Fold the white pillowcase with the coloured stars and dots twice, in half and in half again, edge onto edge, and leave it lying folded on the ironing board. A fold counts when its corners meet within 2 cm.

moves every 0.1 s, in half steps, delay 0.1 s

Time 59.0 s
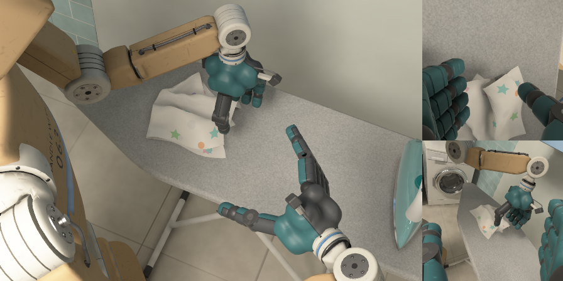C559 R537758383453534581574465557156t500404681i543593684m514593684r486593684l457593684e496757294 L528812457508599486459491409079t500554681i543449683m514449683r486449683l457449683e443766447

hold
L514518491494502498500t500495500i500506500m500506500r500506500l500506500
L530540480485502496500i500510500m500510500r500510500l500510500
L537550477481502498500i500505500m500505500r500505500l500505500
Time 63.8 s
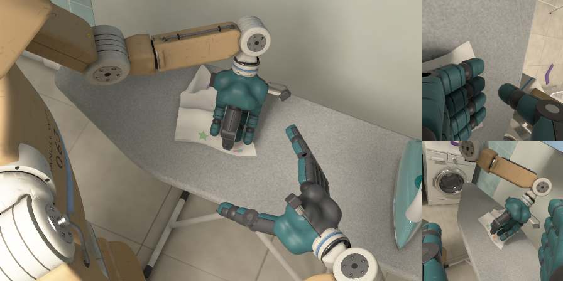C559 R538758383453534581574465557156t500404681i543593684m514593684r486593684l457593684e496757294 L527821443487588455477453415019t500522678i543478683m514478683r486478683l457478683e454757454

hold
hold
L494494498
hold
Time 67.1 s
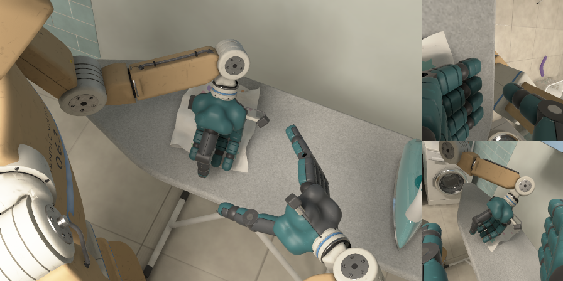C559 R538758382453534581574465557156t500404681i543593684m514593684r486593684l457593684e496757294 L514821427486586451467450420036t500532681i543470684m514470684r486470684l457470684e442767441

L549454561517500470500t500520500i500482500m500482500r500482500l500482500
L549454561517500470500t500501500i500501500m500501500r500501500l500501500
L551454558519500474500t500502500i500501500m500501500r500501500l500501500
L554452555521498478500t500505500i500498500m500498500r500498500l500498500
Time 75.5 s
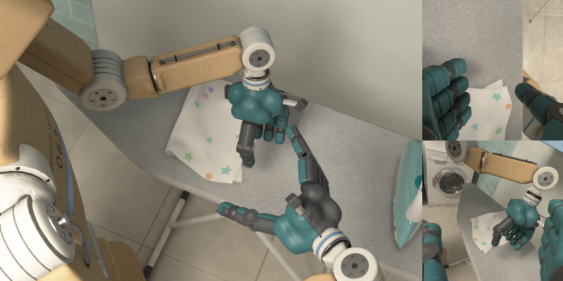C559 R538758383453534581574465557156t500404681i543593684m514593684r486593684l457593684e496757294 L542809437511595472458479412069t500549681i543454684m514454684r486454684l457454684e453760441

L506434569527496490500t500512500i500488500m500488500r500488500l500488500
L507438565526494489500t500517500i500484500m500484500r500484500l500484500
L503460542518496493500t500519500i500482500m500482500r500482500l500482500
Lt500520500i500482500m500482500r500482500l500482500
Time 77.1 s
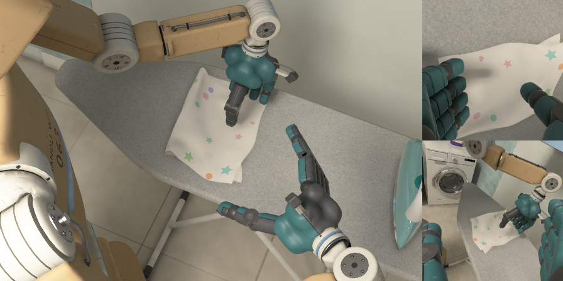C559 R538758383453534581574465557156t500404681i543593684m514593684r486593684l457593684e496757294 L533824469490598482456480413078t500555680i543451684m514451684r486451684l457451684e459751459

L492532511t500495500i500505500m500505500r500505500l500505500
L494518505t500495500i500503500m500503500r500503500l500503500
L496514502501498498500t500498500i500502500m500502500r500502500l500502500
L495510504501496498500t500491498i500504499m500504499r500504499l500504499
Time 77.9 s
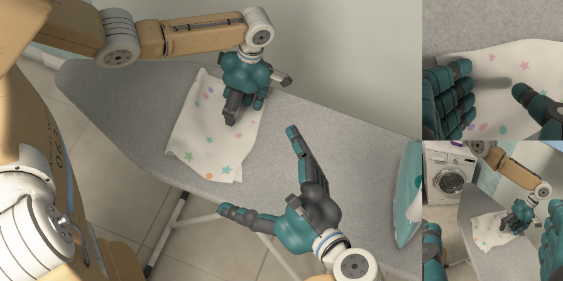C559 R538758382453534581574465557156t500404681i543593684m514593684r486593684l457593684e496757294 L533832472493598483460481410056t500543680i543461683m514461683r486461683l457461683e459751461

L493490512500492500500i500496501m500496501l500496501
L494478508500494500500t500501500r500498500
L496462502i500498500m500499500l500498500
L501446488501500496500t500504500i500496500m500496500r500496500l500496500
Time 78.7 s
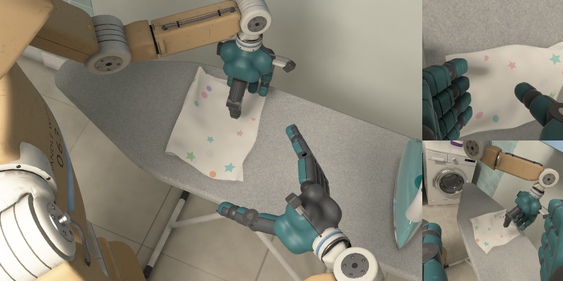C559 R537758382453534581574465558156t500404681i543593684m514593684r486593684l457593684e496757294 L536814468504599487463489408079t500553681i543448684m514448684r486448684l457448684e452759455

L520416443507504478500
L516434455506504482500
L508464476
hold
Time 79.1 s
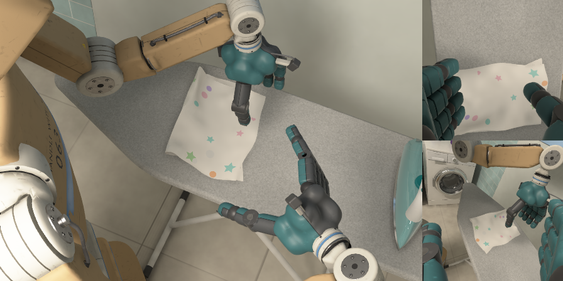C559 R538758382453534581574465558156t500404681i543593684m514593684r486593684l457593684e496757294 L540799457519598492460500408098t500563681i543440684m514440684r486440684l457440684e451761447

hold
hold
L466522509504496505500t500496500i500504500m500504500r500504500l500504500
L432548517506492512500t500490500i500509500m500509500r500509500l500509500
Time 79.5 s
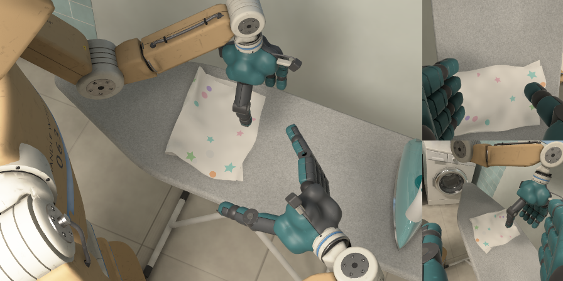C559 R538758383453534581574465558156t500404681i543593684m514593684r486593684l457593684e496757294 L540799457519598492460500408099t500564681i543439684m514439684r486439684l457439684e451761447

L416564519505490514500t500489500i500511500m500511500r500511500l500511500
L419560522505490514500t500494500i500501500m500501500r500501500l500501500
L420562523505490516500t500499500i500501500m500501500r500501500l500501500
L425562524505492516500t500496500i500503500m500503500r500503500l500503500
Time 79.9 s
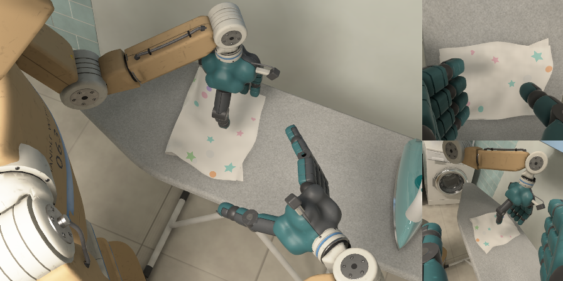C559 R537758382453534581574465557156t500404681i543593684m514593684r486593684l457593684e496757294 L525811461510599497466500406082t500556681i543448684m514448684r486448684l457448684e441767444

L437564518505492514500t500491499i500505499m500505499r500505499l500505499
L453562513504494508500t500498500i500501500m500501500r500501500l500501500
L476552505502498504500t500496500i500502500m500502500r500502500l500502500
L490544503t500501500i500501500m500501500r500501500l500501500
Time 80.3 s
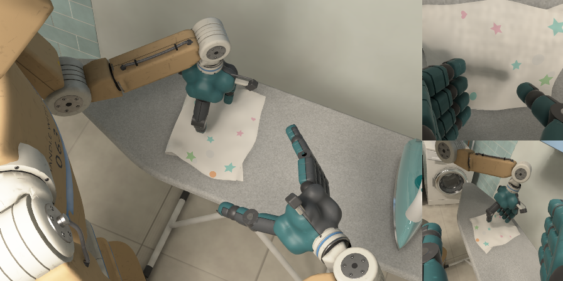C559 R538758383453534581574465557156t500404681i543593684m514593684r486593684l457593684e496757294 L511826465500600500472500404076t500552680i543450684m514450684r486450684l457450684e432772442

L497532500i500501500m500501500r500501500l500501500
L497522500
L497518500
L494516501
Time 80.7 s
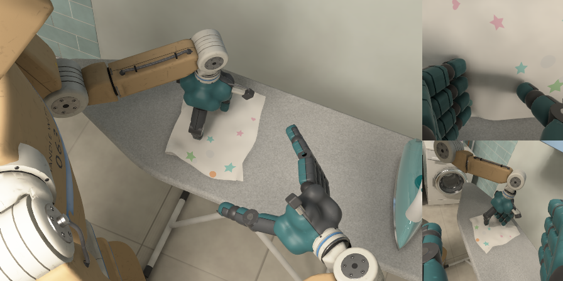C559 R538758382453534581574465557156t500404681i543593684m514593684r486593684l457593684e496757294 L511833465500600500472500404075t500552680i543451684m514451684r486451684l457451684e432772442

L494514501
hold
hold
hold
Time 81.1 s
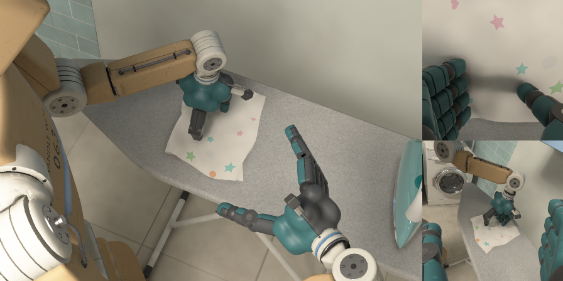C559 R537758382453534581574465557156t500404681i543593684m514593684r486593684l457593684e496757295 L511834465501600500472500404076t500552680i543451684m514451684r486451684l457451684e431772442

L494514498t500499501
L494514495t500492500i500503500m500503500r500503500l500503500
L493514492503500502500t500483498i500507499m500507499r500507499l500507499
L492514491t500474496i500511499m500511499r500511499l500511499
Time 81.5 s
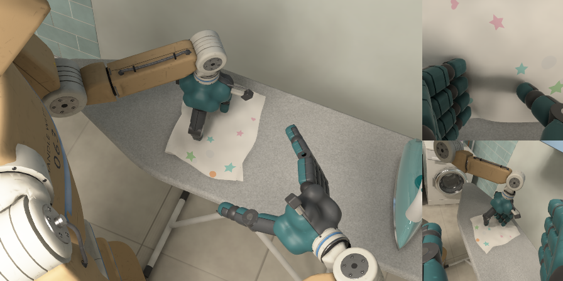C559 R538758383453534581574465557156t500404681i543593684m514593684r486593684l457593684e496757295 L511834464500600500472500404072t500549680i543452683m514452683r486452683l457452683e432772441

L493514492t500474495i500512499m500512499r500512499l500512499
L492514497503500500500t500476495i500512499m500512499r500512499l500512499
L490512493503500500500t500481496i500512499m500512499r500512499l500512499
L488512489t500489498i500511499m500511499r500511499l500511499
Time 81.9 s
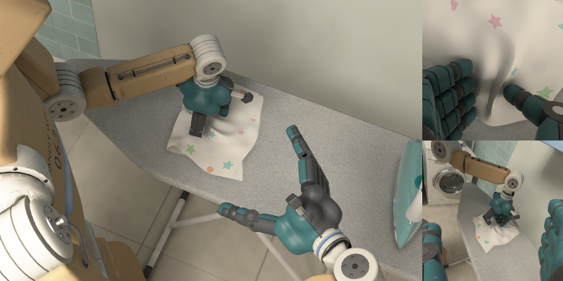C559 R538758383453534581574465558156t500404681i543593684m514593684r486593684l457593684e496757295 L511834464502600503472504404036t500525676i543463683m514463683r486463683l457463683e430772439

L488510486t500496500i500509499m500509499r500509499l500509499
L488510483498500503500t500502502i500506500m500506500r500506500l500506500
Lt500505503
Lt500506504
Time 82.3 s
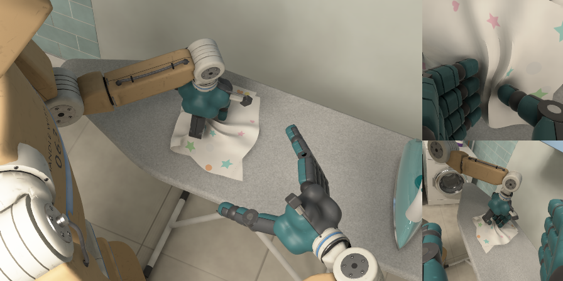C559 R538758382453534581574465557156t500404681i543593684m514593684r486593684l457593684e496757294 L511834462502600505472505404026t500521676i543470682m514470682r486470682l457470682e430773436

Lt500507504i500502501m500502501r500502501l500502501
Lt500508504
hold
L491510496t500510503i500499500m500499500r500499500l500499500
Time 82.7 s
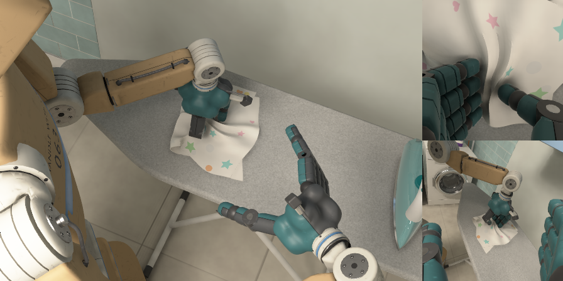C559 R538758383453534581574465557156t500404681i543593684m514593684r486593684l457593684e496757294 L511834462502600504472505404026t500522677i543470683m514470683r486470683l457470683e430773436

L493510500495500504500t500510503
L493510502t500517503i500494500m500494500r500494500l500494500
L493508502t500512503i500499500m500499500r500499500l500499500
L494508505496500502500t500519504i500493501m500492501r500493501l500493501
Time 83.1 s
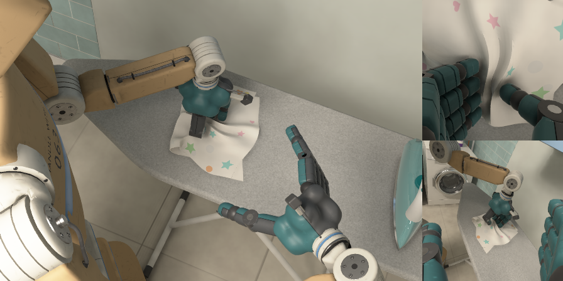C559 R538758382453534581574465557156t500404681i543593684m514593684r486593684l457593684e496757294 L511834463501600503472503404032t500526678i543468683m514469683r486468683l457468683e430772438

L494508505i500498501m500497501r500498501l500498501
L494508505t500523503i500493501m500490501r500493501l500493501
L493508502t500519503i500499500m500496500r500499500l500499500
L493508502t500524502i500494500m500490500r500494500l500494500
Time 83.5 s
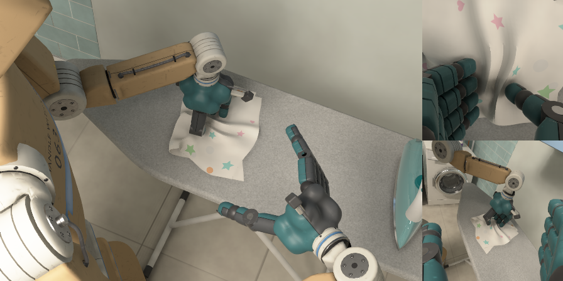C559 R538758383453534581574465557156t500404681i543593684m514593684r486593684l457593684e496757295 L511833464501600501472501404045t500535679i543464684m514464684r486464684l457464684e431772440

L493508502t500519502i500499500m500494500r500499500l500499500
L493504502499500502500t500523501i500494500m500490500r500494500l500494500
L493496500t500527499i500490500m500489500r500490500l500490500
L494480498t500527498i500489500m500488500r500489500l500488500
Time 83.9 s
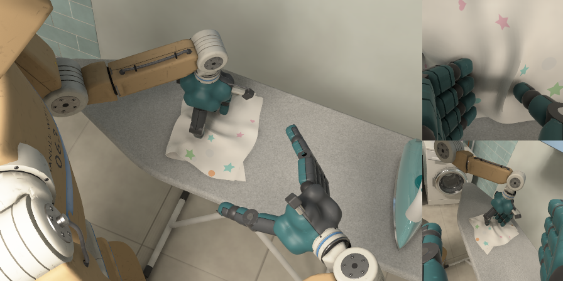C559 R538758383453534581574465557156t500404681i543593684m514593684r486593684l457593684e496757294 L511833465500600500472500404072t500554681i543457684m514457684r486457684l457457684e431772442

L494464501t500505500i500502500m500500499r500502500l500501500
L490460507498490499500t500491500i500505500m500505500r500505500
L482464514494480498500i500505500m500505500r500505500l500505500
L474470521490472497500t500488500i500503500m500503500r500503500l500503500
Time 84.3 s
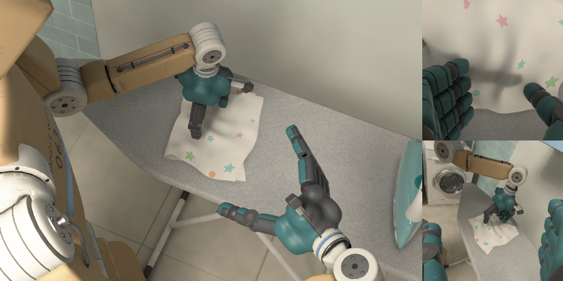C559 R538758382453534581574465557156t500404681i543593684m514593684r486593684l457593684e496757294 L509826466501600499479499402076t500558680i543457684m514457684r486457684l457457684e430772444

L472474524488468496500t500488500
L470476523488466496500t500499500i500501500m500501500r500501500l500501500
L470476520488466496500t500492499i500505499m500505499r500505499l500505499
L472476521488466496500t500498500i500501500m500501500r500501500l500501500
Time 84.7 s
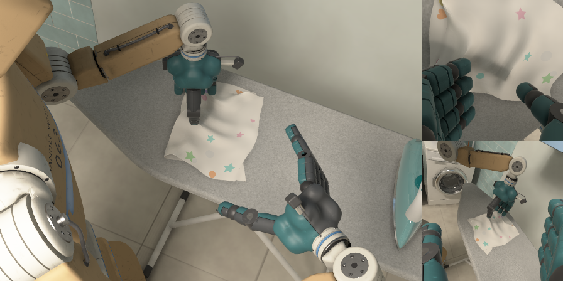C559 R538758383453534581574465557156t500404681i543593684m514593684r486593684l457593684e496757294 L504821471506599491504491401067t500551680i543459684m514459684r486459684l457459684e423773452

L472476521488466496500t500495500
L470478523488466496500t500498500i500499500m500499500r500499500l500499500
L470476523486466495500t500490498i500503499m500503499r500503499l500503499
L470476523486468495500t500498500i500499500m500499500r500499500l500499500
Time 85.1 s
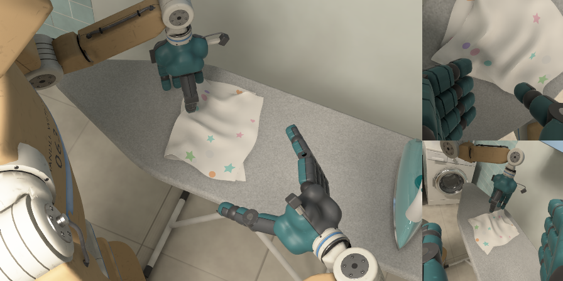C559 R538758383453534581574465557156t500404681i543593684m514593684r486593684l457593684e496757294 L498816475512598485529482406061t500546680i543460683m514460683r486460683l457460683e413772462

L473478520488470496500t500496500i500501500m500501500r500501500l500501500
L482486511492480497500t500500501i500498501m500498501r500498501l500498501
Li500499500m500499500r500499500l500499500
hold
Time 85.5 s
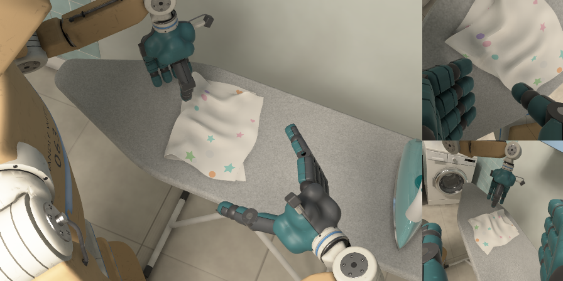C559 R537758383453534581574465558156t500404681i543593684m514593684r486593684l457593684e496757294 L494813478517597481542476413059t500544680i543459684m514459684r486459684l457459684e406771468

hold
hold
L506500495502506501500t500503500i500497500m500497500r500497500l500497500
L516502489503512502500
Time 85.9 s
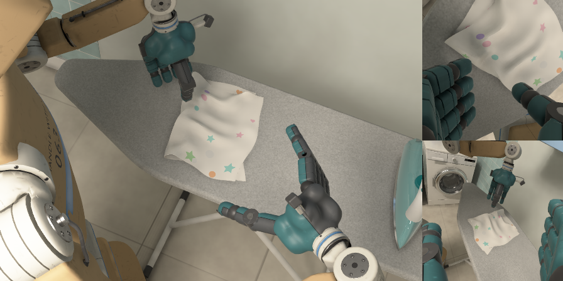C559 R537758383453534581574465558156t500404681i543593684m514593684r486593684l457593684e496757294 L495814477517597481541476412060t500544680i543459683m514459683r486459683l457459683e407771467

L520502487506514502500t500505500i500495500m500495500r500495500l500495500
L521500486506514502500t500503500i500498500m500498500r500498500l500498500
L521500486504514501500t500506500i500494500m500494500r500494500l500494500
L521502486504514501500t500503500i500498500m500498500r500498500l500498500
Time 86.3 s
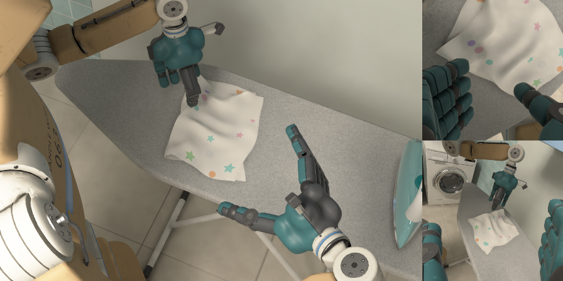C559 R538758383453534581574465558156t500404681i543593684m514593684r486593684l457593684e496757294 L500815475513598483533479408067t500548680i543455683m514455683r486455683l457455683e413772464

L520502487504514501500t500507500i500493500m500493500r500493500l500493500
L520502487504514501500t500503500i500498500m500498500r500498500l500498500
L520500487504512501500t500507500i500493500m500493500r500493500l500493500
L520500487504512501500t500503500i500498500m500498500r500498500l500498500
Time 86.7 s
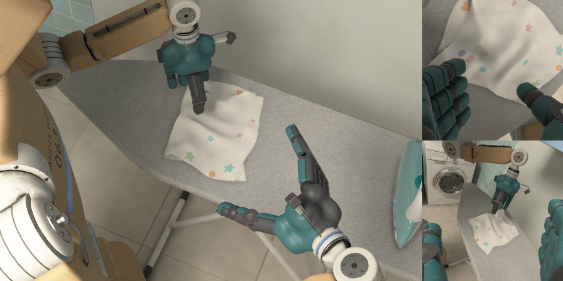C559 R538758383453534581574465557156t500404681i543593684m514593684r486593684l457593684e496757294 L504816472511598485523482404076t500552680i543450683m514450683r486450683l457450683e420772459

L520502487504514501500t500508500i500493500m500493500r500493500l500493500
L518502489506514502500t500503500i500498500m500498500r500498500l500498500
L520502487506514502500t500508500i500493500m500493500r500493500l500493500
L520500487504512501500t500503500i500498500m500498500r500498500l500498500
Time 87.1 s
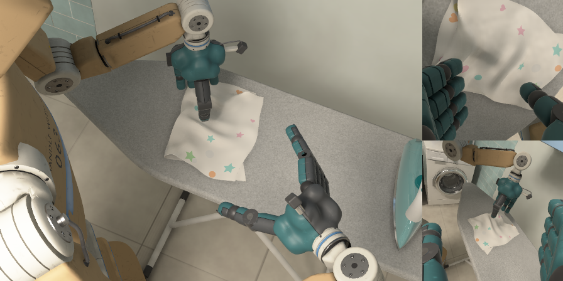C559 R538758383453534581574465557156t500404681i543593684m514593684r486593684l457593684e496757294 L510817469508599488512487402087t500558680i543445683m514445683r486445683l457445683e428771454

L518500486504512501500t500508500i500493500m500493500r500493500l500493500
L520500487504514501500t500503500i500498500m500498500r500498500l500498500
L520502487504514501500t500508500i500493500m500493500r500493500l500493500
L518502489504512501500t500503500i500498500m500498500r500498500l500498500
